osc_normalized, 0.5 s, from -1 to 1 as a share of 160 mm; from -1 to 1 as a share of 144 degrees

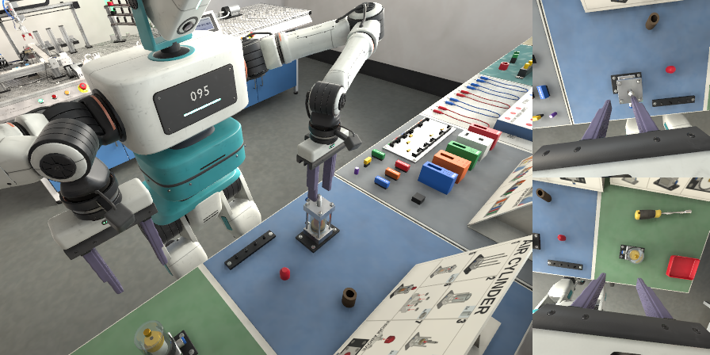R 305 -288 233, 0 0 -100, -8 -100 0, 71. L 363 161 144, -1 0 -100, -5 -100 0, 46. Base. Camera 696 -318 684, -57 51 -65, 71 70 -7

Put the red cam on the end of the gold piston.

[0.000, 0.000, 0.000, 0.000, 0.000, 0.000, -0.12, 0.032, -0.240, 0.223, -0.001, -0.001, 0.097, 0.29, 0.000, 0.000, 0.000]
